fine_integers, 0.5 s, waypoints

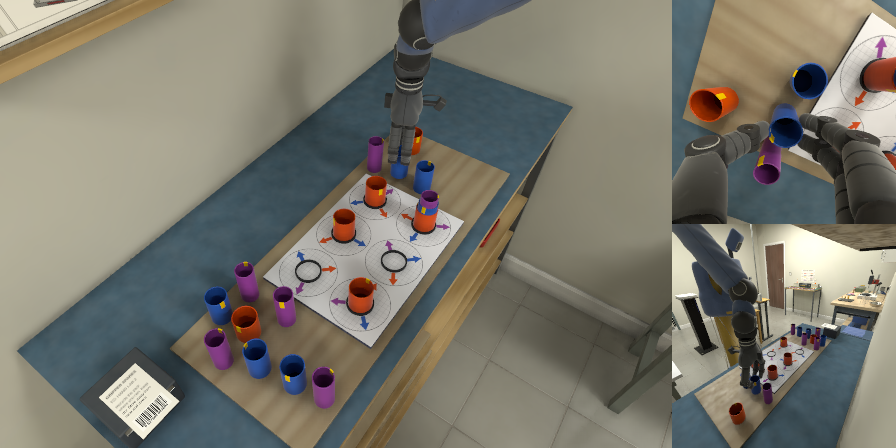R 303 -996 102, -1 0 -100, 35 94 -1, 35, tips 0 -29 176, 15 29 178, -15 29 178. Camera 583 -109 887, -9 -65 -76, -99 13 0
30333,-99632,10235,-5501,-30845,83,3537,0,-2920,17630,1517,2867,17805,-1517,2867,17794

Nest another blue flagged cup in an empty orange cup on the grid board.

30845,-99188,14349,-3568,-31130,97,2099,0,-2132,17420,1517,2123,17591,-1517,2344,17683
